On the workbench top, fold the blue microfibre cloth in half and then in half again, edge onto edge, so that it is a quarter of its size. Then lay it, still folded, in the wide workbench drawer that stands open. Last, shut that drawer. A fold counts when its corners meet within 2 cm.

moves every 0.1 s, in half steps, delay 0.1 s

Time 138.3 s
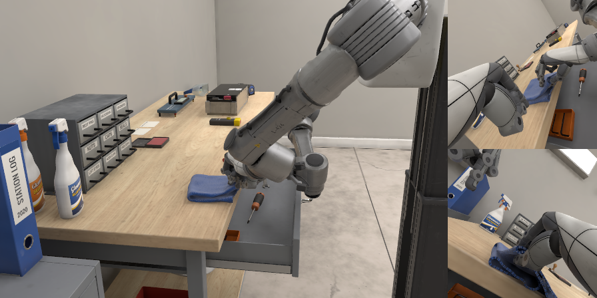C519 R502624539422562510439421509002t516539636i527557637m507558637r489544571e563588615 L503610503480588542538547420000t523452587i519448635m507453580r489457571e553513415

R503496501t501508498i498495498m500496498
Rt502514496i497493498m499494497r500500498
Rt503521494i497491497m499492495r500500497
Rt503522493i497489496m499491495r500500497
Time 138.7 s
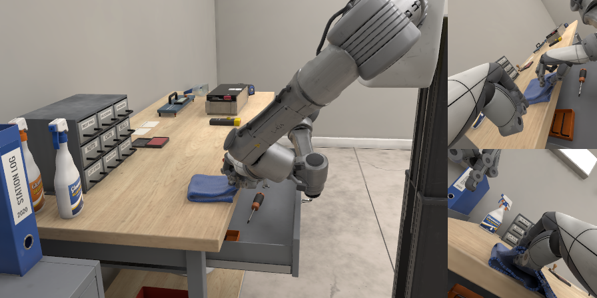C519 R502624539422562510439421509001t517539636i527556636m507557636r489544570e563588615 L503610503480588542538547420000t523452587i519448635m507453580r489457571e553513415

Rt503521493r500500497
R499498496500502500500t503521493m498490495r500500497
R493498492500506500500t503521493r500500497e512506476
R489498487500508500500t503521493r500500497e520510467
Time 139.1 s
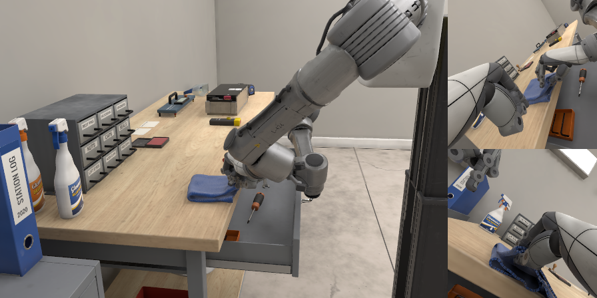C519 R501624538423562513439421510000t517540636i528555636m506556636r489544566e564588613 L503610503480588542538547420000t523452587i519448635m507453580r489457571e553513415

R486498486501510502500t503521493r500501497e518508461
R487498488501508502500t503521493r500501497
R492498490500506500500t503521493r500501497
R496498495t503521493
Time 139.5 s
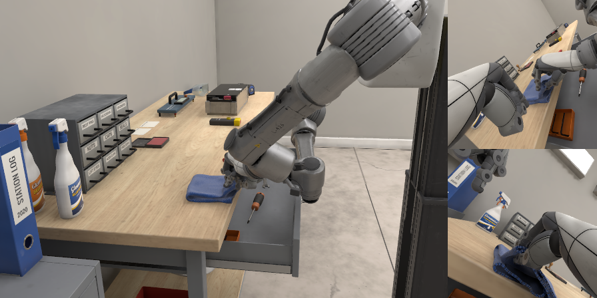C519 R498624535423561517440421513000t517540636i528555636m506556636r489545562e567589607 L503610503480588542538547420000t523452587i519448635m507453580r489457571e553513415

Rt503521493r500501498
Rt503521493
Rt503521493r500501499
Rt503521493
R507504497t503521493
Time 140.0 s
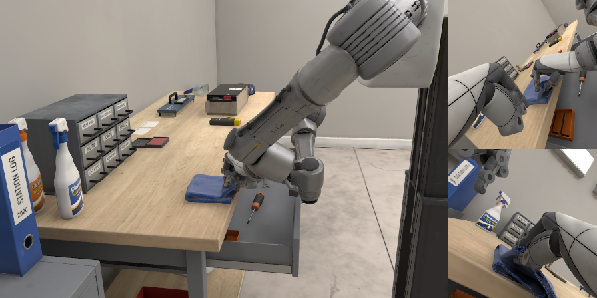C519 R498624535423562517440421513000t517540636i528555636m506556636r489546560e567589606 L503610503480588542538547420000t523452587i519448635m507453580r489457571e553513415

R512510491t503521493
R515514490t503521493
R516514492500498500500t503521493e519508487
R514512493500496500500t503521493e521510494
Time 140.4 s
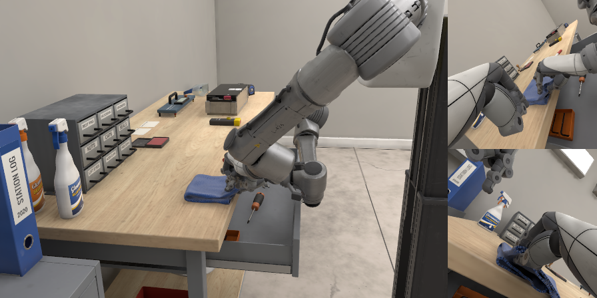C519 R500627533423562517440421513000t517540636i528555636m506556636r489546560e570590604 L503610503480588542538547420000t523452587i519448635m507453580r489457571e553513415

R511506496500494500500t503521493e517508500
R508502499t503521493
Rt503521493
Rt503521493
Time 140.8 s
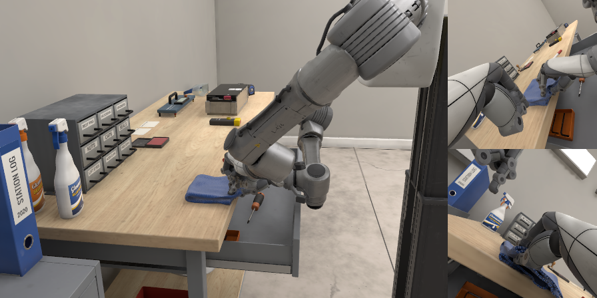C519 R502628532423562515439421511000t517540636i528555636m506556636r489546560e572591604 L503610503480588542538547420000t523452587i519448635m507453580r489457571e553513415

Rt503521493
Rt503521493
Rt503521493 Lt499500508i499491502m500500504
Rt503521493 Lt496507530i500477505m499498522
Rt503521493 Lt491531546i502456504m498476545
Rt503521493 Lt488555537i505452500m500442548
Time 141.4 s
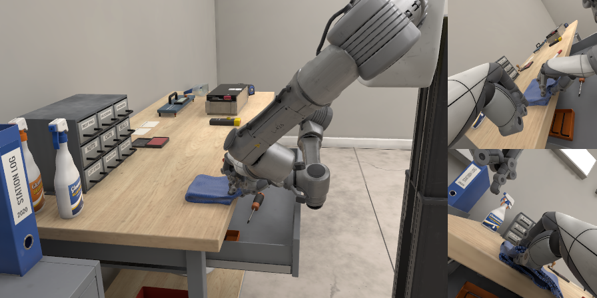C519 R502628532423562515439421511000t517540636i528555636m506556636r489546560e572591604 L503610503480588542538547420000t520454605i518436638m506454594r489457571e553513415

Rt503521493 Lt490550518m501439532
Rt503521493 Lt495528502i506479496m502462512
Rt503521493 Lt498511498m501482501
Rt503521493
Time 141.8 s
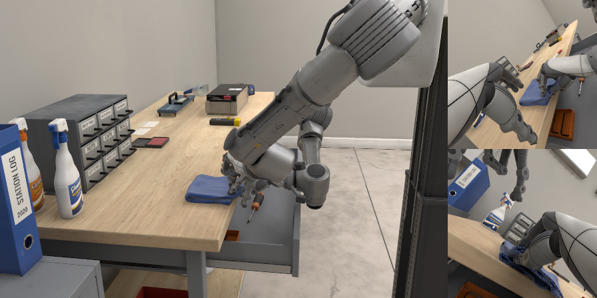C519 R502628532423562515439421511000t517540636i528555636m506556636r489546560e572591604 L503610503480588542538547420099t509507634i524391636m507393636r489457571e553513415

Rt502521493i496491496m500492495 Lt500499500i500501500m500500499
Rt501511496i498499499m501500498r500499502 Lt501494500i500506500m500507499
Rt498492499i500515501m501516500r500497507 Lt501491500i500509500m500511499
Rt496477499i499523500m500522500r500498507 Lt502490500i500510500m500511500
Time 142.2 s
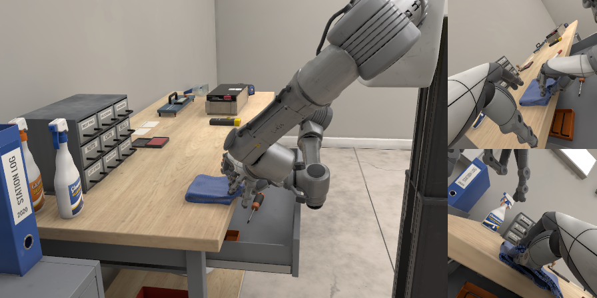C519 R502628532423562515439421511003t517540635i527559636m507560635r489545563e572591604 L503610503480588542538547420092t510503634i526395636m507395635r489457571e553513415

Rt496474499i499523500m500520500r500499506 Lt502490500i500510500m500511500
Rt497482499i498517498m500517499r500500505 Lt502489500i500510500m500511500
Rt499494499i499509499m500509499 Lt502489500i500511500m500511500
Ri499504499m500505500 Lt502489500i500511500m500506500
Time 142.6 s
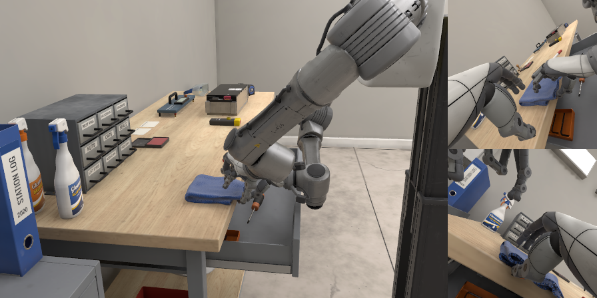C519 R502628532423562515439421511049t513517634i526582636m507582635r489544570e572591604 L503610503480588542538547420069t512492634i525406635m507407635r489457571e553513415

Ri500501500r500500501 Lt501496500i500505500m500505500
Lt500497500i500504500m500504500
Lt500499500m500502500
Lt501489499i500507499m500505499r500499498
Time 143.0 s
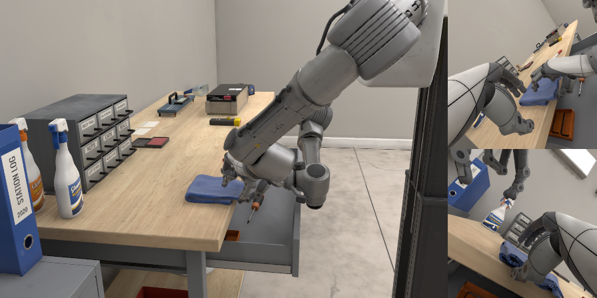C519 R502628532423562515439421511052t513517634i526584635m507585635r489544571e572591604 L503610503480588542538547420053t513484634i525415636m507415635r489457571e553513415

Lt500499500i500501500m500501500r500499500
Lt500494500i500503500m500504500r500500499
Lt499504501i500497501m500498501r500500501
R503498501500498500500 Li500498500m500499500
R503498503500496500500 Li500498500r500500501
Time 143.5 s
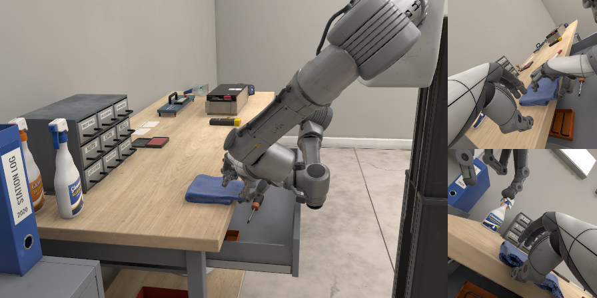C519 R502628532423562515439421511052t513517634i526584635m507585635r489544571e572591604 L503610503480588542538547420048t513480634i525417636m507417635r489456571e553513415

R505500502498496501500
R510502503498496501500
R513506501500494500500
R513510501500492500500
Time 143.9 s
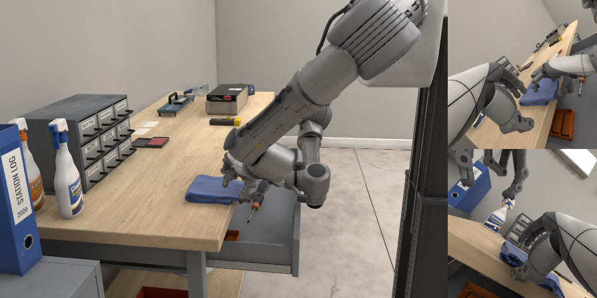C519 R503628532422562512439421510052t513517634i526584635m507585635r489544571e572592606 L503610503480588542538547420051t513483634i526415636m507416635r489456571e553513415

R515512501500490500500
R518512502500490500500e510508515
R520510503500490500500e517512517
R521508505500490500500e515510518 L505500502
